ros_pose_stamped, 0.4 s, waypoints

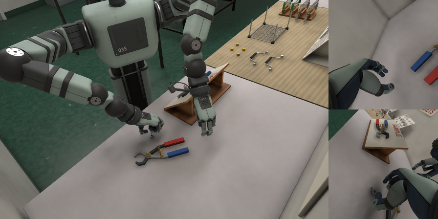R 412 -46 30, 0 0 -100, 15 99 0, 18, tips 13 17 90, 14 59 92, 5 36 62, -8 34 56. L 532 100 92, 2 0 -100, -99 13 -2, 29, tips 13 -19 104, 20 -60 105, 5 -60 105, -8 -34 55. Base. Camera 966 -157 675, -69 21 -69, 39 92 -11
right_pose: {position: {x: 0.4118, y: -0.0463, z: 0.0296}, orientation: {x: 0.075, y: 0.997, z: -0.001, w: 0.001}}
right_gripper: {position: 0.0176}
right_thumb: {thumb_x: 0.0134, thumb_y: 0.0174, thumb_z: 0.0905}
right_index: {index_x: 0.0143, index_y: 0.0590, index_z: 0.0916}
right_middle: {middle_x: 0.0055, middle_y: 0.0362, middle_z: 0.0624}
right_ring: {ring_x: -0.0084, ring_y: 0.0335, ring_z: 0.0557}
left_pose: {position: {x: 0.5325, y: 0.1001, z: 0.0919}, orientation: {x: -0.660, y: 0.751, z: -0.005, w: 0.007}}
left_gripper: {position: 0.0289}
left_thumb: {thumb_x: 0.0128, thumb_y: -0.0186, thumb_z: 0.1042}
left_index: {index_x: 0.0204, index_y: -0.0603, index_z: 0.1048}
left_middle: {middle_x: 0.0047, middle_y: -0.0600, middle_z: 0.1048}
left_ring: {ring_x: -0.0082, ring_y: -0.0337, ring_z: 0.0554}
base: {forward: 0.0000, left: 0.0000, turn_left: 0.000}

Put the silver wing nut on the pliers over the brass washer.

right_pose: {position: {x: 0.4127, y: -0.0471, z: 0.0301}, orientation: {x: 0.076, y: 0.997, z: -0.001, w: 0.001}}
right_gripper: {position: 0.0141}
right_thumb: {thumb_x: 0.0139, thumb_y: 0.0204, thumb_z: 0.0903}
right_index: {index_x: 0.0144, index_y: 0.0587, index_z: 0.0916}
right_middle: {middle_x: 0.0055, middle_y: 0.0361, middle_z: 0.0624}
right_ring: {ring_x: -0.0084, ring_y: 0.0345, ring_z: 0.0557}
left_pose: {position: {x: 0.5324, y: 0.1001, z: 0.0912}, orientation: {x: -0.660, y: 0.751, z: -0.005, w: 0.007}}
left_gripper: {position: 0.0294}
left_thumb: {thumb_x: 0.0131, thumb_y: -0.0187, thumb_z: 0.1043}
left_index: {index_x: 0.0204, index_y: -0.0604, index_z: 0.1047}
left_middle: {middle_x: 0.0048, middle_y: -0.0601, middle_z: 0.1049}
left_ring: {ring_x: -0.0082, ring_y: -0.0345, ring_z: 0.0549}
base: {forward: 0.0001, left: 0.0000, turn_left: 0.000}
